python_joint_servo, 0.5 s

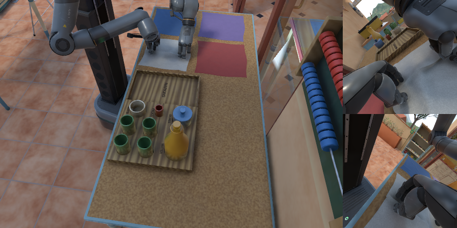R joints -12 38 -40 133 50 -77 -57, 256 -65 16, -1 0 -100, -25 97 0, 14, tips 17 33 122, 25 63 124, 6 64 124, -13 41 59. L joints 16 31 -54 112 41 -59 -16, 413 -25 16, 0 0 -100, -26 97 0, 28, tips 17 -24 123, 26 -69 124, 6 -69 124, -13 -40 67. Torso joints 718. Base. Camera 736 -952 836, -22 54 -81, 92 39 0
right.servo_j([-0.217, 0.658, -0.701, 2.330, 0.877, -1.338, -0.987])
right.gripper.move(0.014)
right.move_thumb(0.017, 0.033, 0.122)
right.move_index(0.025, 0.063, 0.124)
right.move_middle(0.006, 0.064, 0.124)
right.move_ring(-0.013, 0.041, 0.059)
left.servo_j([0.284, 0.539, -0.936, 1.960, 0.708, -1.027, -0.273])
left.gripper.move(0.028)
left.move_thumb(0.017, -0.024, 0.123)
left.move_index(0.026, -0.069, 0.124)
left.move_middle(0.006, -0.069, 0.124)
left.move_ring(-0.013, -0.040, 0.067)
torso.move(0.718)
base.move(0.000, 0.000, 0.000)

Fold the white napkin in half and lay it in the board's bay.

right.servo_j([-0.216, 0.658, -0.701, 2.326, 0.875, -1.337, -0.988])
right.gripper.move(0.058)
right.move_thumb(0.017, 0.009, 0.123)
right.move_index(0.027, 0.085, 0.124)
right.move_middle(0.006, 0.085, 0.124)
right.move_ring(-0.013, 0.040, 0.065)
left.servo_j([0.285, 0.538, -0.937, 1.957, 0.707, -1.027, -0.273])
left.gripper.move(0.054)
left.move_thumb(0.017, -0.011, 0.123)
left.move_index(0.027, -0.083, 0.124)
left.move_middle(0.006, -0.079, 0.124)
